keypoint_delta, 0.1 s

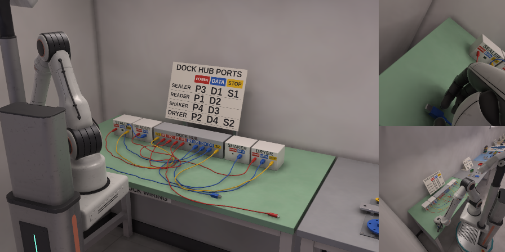R -619 823 1848, 0 100 0, 50 0 87, 8, tips 24 46 155, 25 87 157, 9 62 105, -14 57 94, -30 55 84. Base. Camera 831, 0 35 94, 100 1 0

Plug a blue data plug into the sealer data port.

R500505499502501505498501497t500500500i500500500m500500500r500500499l500500500 B500500500
